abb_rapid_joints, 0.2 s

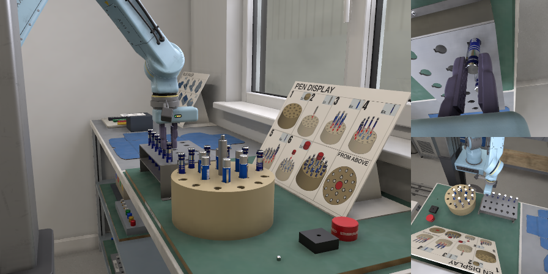R joints 47 31 -20 114 5 44 -89, 275 -405 143, 0 0 -100, 0 100 0, 14. Torso joints 525. Camera -627 -163 350, 92 -35 -20, -36 -93 0
MoveAbsJ [46.6,30.7,-20.3,113.7,4.9,44.5,-88.8], vmax, fine, tool0;
g_MoveTo 13.9;
Set_torso [524.5];

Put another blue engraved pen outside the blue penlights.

MoveAbsJ [45.7,28.2,-21.3,112.5,2.2,48.5,-88.5], vmax, fine, tool0;
g_MoveTo 8.9;
